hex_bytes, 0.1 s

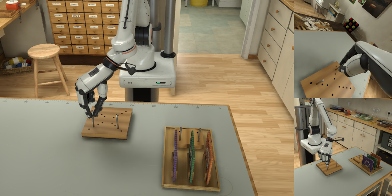R -211 680 896, -8 99 -9, -89 -11 -44, 0, tips 21 53 176, 24 75 178, 9 64 89, -14 61 79, -32 59 72. Base. Camera 772, 0 56 83, 100 -1 0

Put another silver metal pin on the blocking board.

7FA800817800800800FFF800800800800800800800800800800800800800800800800800800
